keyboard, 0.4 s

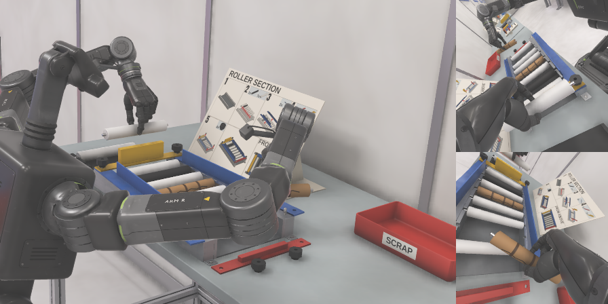R 137 648 1588, 0 100 0, -18 0 98, 16, tips 15 25 124, 15 66 125, 7 45 62, -10 42 56, -22 42 51. L -218 635 1944, 0 100 1, -61 -1 80, 16, tips 15 -24 124, 16 -65 125, 6 -45 63, -10 -42 56, -22 -42 51. Base. Camera 1598, 2 33 94, 100 -6 0

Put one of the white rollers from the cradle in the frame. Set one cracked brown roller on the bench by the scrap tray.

R> d66 s23 e16 x15 L> d56 s72 x15
